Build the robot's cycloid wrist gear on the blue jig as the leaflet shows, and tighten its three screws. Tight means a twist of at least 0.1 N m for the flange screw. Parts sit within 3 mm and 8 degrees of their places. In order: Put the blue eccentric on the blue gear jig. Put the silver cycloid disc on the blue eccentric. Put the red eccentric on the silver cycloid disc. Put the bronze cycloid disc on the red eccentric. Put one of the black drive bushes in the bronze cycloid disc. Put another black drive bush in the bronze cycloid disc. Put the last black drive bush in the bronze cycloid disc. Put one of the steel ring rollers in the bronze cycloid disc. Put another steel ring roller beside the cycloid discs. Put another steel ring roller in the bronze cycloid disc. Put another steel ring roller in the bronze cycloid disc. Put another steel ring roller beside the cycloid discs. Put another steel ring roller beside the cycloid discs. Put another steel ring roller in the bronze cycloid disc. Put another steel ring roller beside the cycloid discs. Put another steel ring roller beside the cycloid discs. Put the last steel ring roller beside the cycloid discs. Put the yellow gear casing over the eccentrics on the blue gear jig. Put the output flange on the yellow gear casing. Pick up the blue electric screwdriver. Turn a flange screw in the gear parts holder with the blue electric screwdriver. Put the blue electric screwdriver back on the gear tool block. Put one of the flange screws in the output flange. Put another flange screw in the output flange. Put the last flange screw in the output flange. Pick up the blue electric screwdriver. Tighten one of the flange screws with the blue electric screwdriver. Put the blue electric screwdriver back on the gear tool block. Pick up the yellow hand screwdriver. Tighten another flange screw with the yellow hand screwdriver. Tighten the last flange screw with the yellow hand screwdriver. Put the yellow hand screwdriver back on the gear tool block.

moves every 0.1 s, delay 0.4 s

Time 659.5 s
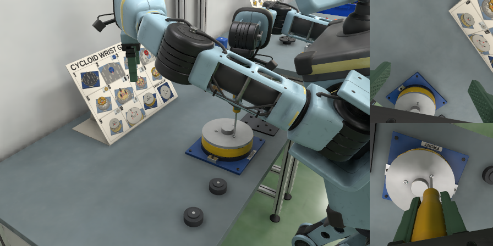C533 R537626469499600501514501401027e572579537 L461599472500600500492500600109e497559406

R500500500500453500500
R500500500500453500500
R501500500500452500500
R501500500500452500500
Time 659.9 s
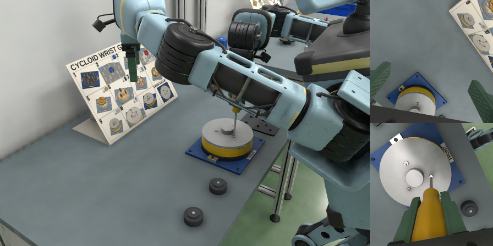C533 R537626469500600500576501435027e572581537 L461599472500600500492500600109e497559406

R501500500500452500500
R499500500500452499500
R499500500500452499500
R501500500500452500500e500500500
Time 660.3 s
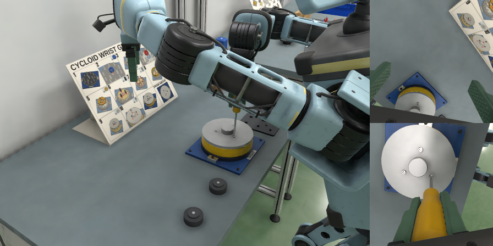C533 R537626469499600500600501501027e571583537 L461599472500600500492500600109e497559406

R501500501500452500500e502488502
R500499501500452500500
R500499501500452500500e501496501
R500501500500454500500
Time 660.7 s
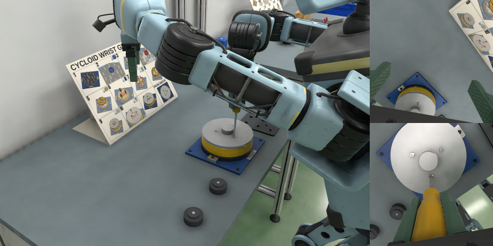C533 R537626469500600500575500566027e571584536 L461599472500600500492500600109e497559406

R500500500500462500500
R500500500500472500500
R499502500500480500500
R499503500500487500500
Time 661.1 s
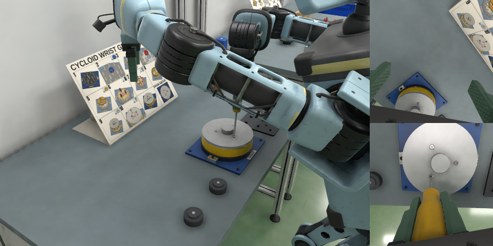C533 R537626469500600500513500599027e572582537 L461599472500600500492500600109e497559406

R500502499501493500500
hold
hold
R500500500
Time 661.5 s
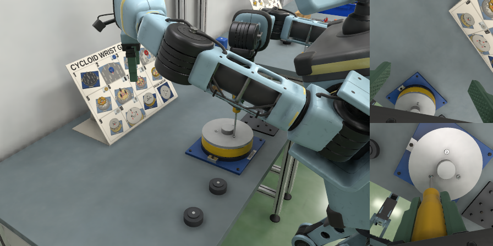C533 R537626469500600500474500596027e571583537 L461599472500600500492500600109e497559406

hold
R500503500
R500505500
R500507500
hold
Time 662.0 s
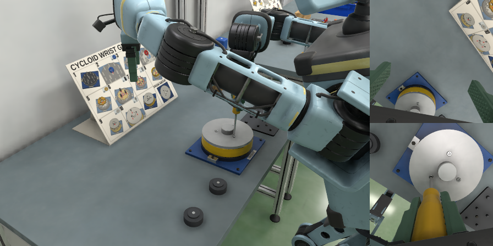C533 R537627469500600501470499595027e571583536 L461599472500600500492500600109e497559406

R500506501499504500500
R500506501499509500500
R500506500500516500500
R500506500500522500500
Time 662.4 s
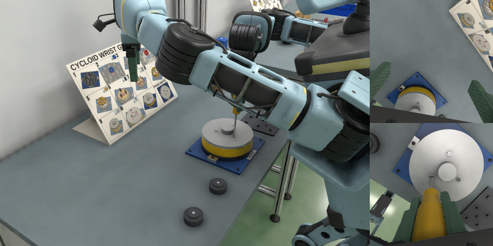C533 R537627469500600501470499595027e571583536 L461599472500600500492500600109e497559406

R500506500500530500500
R500506500500536500500
R500505499500539500500
R500506499500540500500
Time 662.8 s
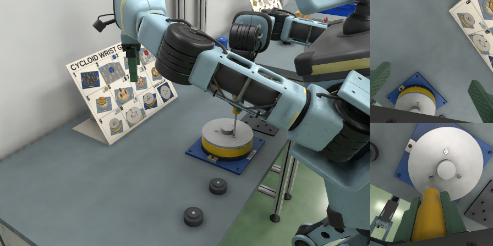C533 R537627469499600500492500600027e571583537 L461599472500600500492500600109e497559406

R500506500499540500500
R500506500499540500500
R500505500499540500500
R500506499500540500500
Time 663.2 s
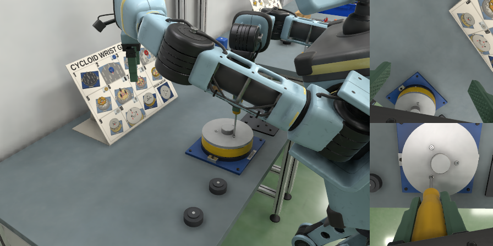C533 R537627469499600501546499589027e571582536 L461599472500600500492500600109e497559406

R500506499500540500500
R500506500499540500500
R500506500499539500500
R500506500499539500500
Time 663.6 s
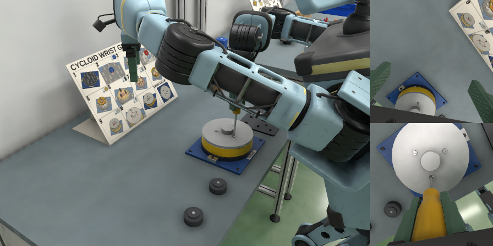C533 R537627468499600501587500548027e571581536 L461599472500600500492500600109e497559406

R499506501499540499500
R499506501499540499500
R500506499500540500500
R500506500500540500500
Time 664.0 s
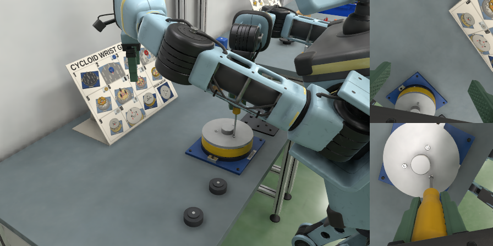C533 R537627468499600501600501492027e572581536 L461599472500600500492500600109e497559406

R499506500500540500500
R500506501499540500500
R500506501499540500500
R499506500500540500500
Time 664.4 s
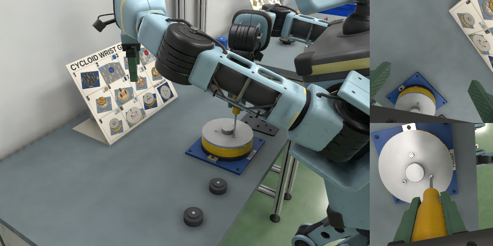C533 R536627468499600501579501438027e572579536 L461599472500600500492500600109e497559406

R500506500500540500500
R499506500500540500500
R500506501499540500500
R500506501499540500500
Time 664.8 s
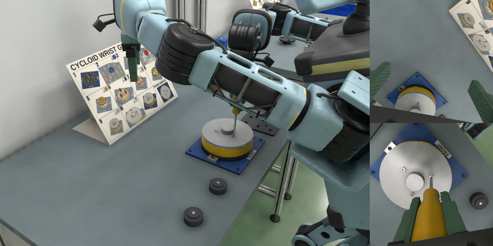C533 R536627469500600500531501405027e572578537 L461599472500600500492500600109e497559406

R499506500500540500500
R500506500500540500500
R500506500500539500500
R500506501499539500500
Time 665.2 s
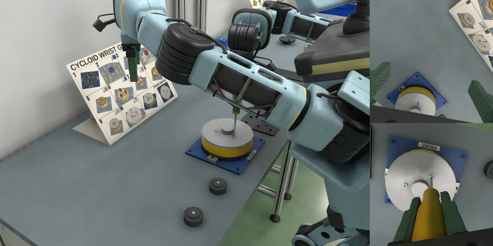C533 R536627469500600500473500404027e572577537 L461599472500600500492500600109e497559406

R500506501499540500500
R500506500500539500500
R500506500500534500500
R500506500500527500500
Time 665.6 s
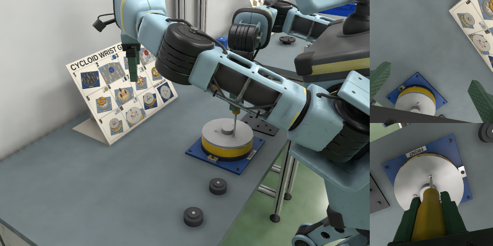C533 R536627469500600501424500435027e572575537 L461599472500600500492500600109e497559406

R500506500500516500500
hold
hold
R499502500
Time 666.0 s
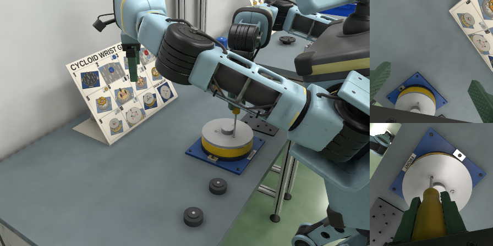C533 R536627469500600501402500479027e573574537 L461599472500600500492500600109e497559406

R500500502499499500500
R500497502499495500500
R499496501500490500500
R499497499501484500500
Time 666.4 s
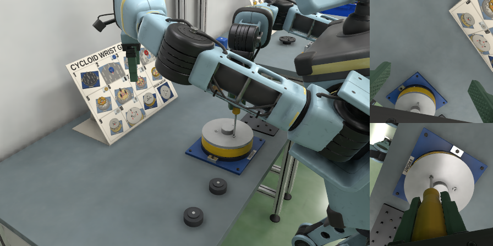C533 R536627469500600501401500483027e573573536 L461599472500600500492500600109e497559406

R500499499500477500500
R500500499500467500500
R499500500500458500500
R499500500500453500500
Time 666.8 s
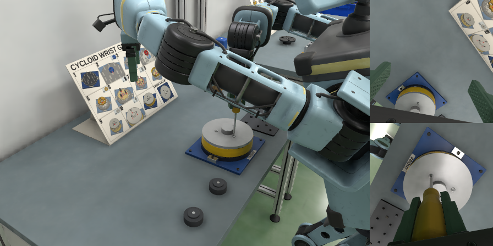C533 R536626469500600501405500469027e573574537 L461599472500600500492500600109e497559406

R500500499500452500500
R500500499500452500500
R501500500500452500500
R500500500500452500500
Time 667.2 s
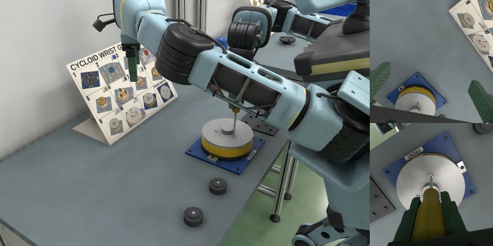C533 R536626469500600500438500422027e572576537 L461599472500600500492500600109e497559406

R500500500500452500500
R500500499500453500500
R501500499500453500500
R501500500500452500500
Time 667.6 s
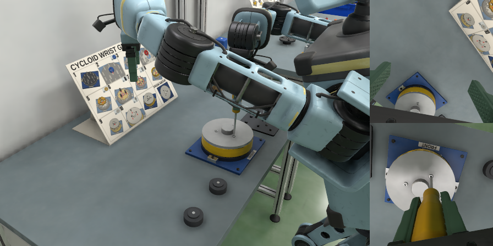C533 R536626469500600500505500400027e572579537 L461599472500600500492500600109e497559406

R501500500500452500500
R500500500500452500500
R501500498501452500500
R501500499501452500500
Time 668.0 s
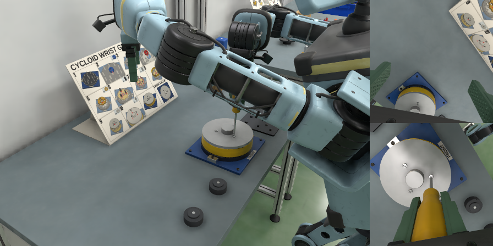C533 R536626469500600500569500428027e572581537 L461599472500600500492500600109e497559406

R501500500500452500500
R500500501500452499500
R499500501500452499500e500500500
R500500500500452500500
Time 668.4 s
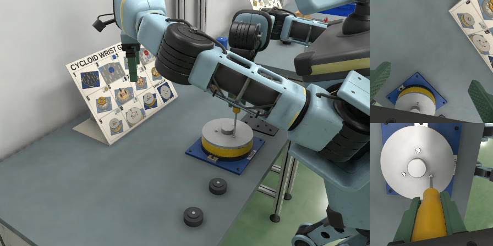C533 R537626468499600501600501492027e571583536 L461599472500600500492500600109e497559406

R501500500500452500500e501493501
R501500500500452500500e502489501
R500500501500452500500
R500500501500452500500
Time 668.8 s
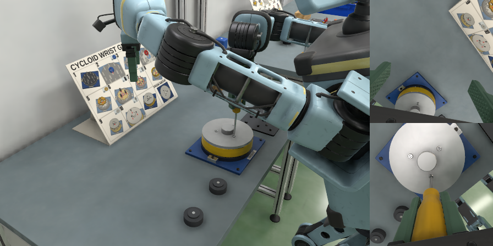C533 R537626469500600500580500559027e571584536 L461599472500600500492500600109e497559406

R501501501500454500500
R500499500500462500500
R500500499501472500500
R500501499501481500500
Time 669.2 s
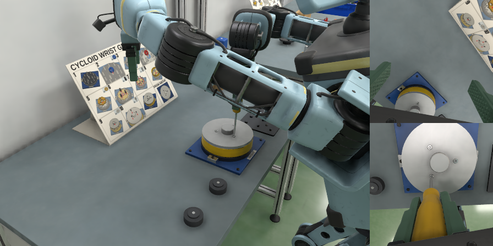C533 R537626469500600500521500598027e572582537 L461599472500600500492500600109e497559406

R500503501500487500500
R500502500500493500500
R500501500500497500500
hold
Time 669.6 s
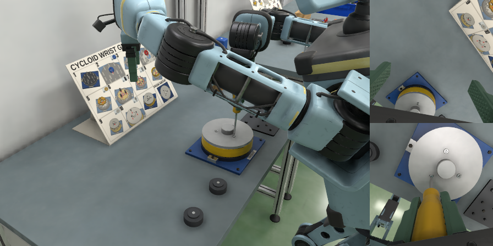C533 R537626469500600501476499597027e571583536 L461599472500600500492500600109e497559406

hold
hold
R500502500
R500505500
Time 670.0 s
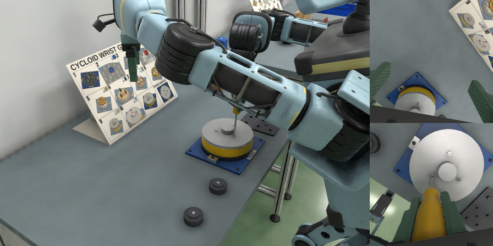C533 R537627469500600500470500595027e571584537 L461599472500600500492500600109e497559406

R500506500
R499507500500501499500
R499507500500504499500
R500506500500508500500
R500506500500515500500
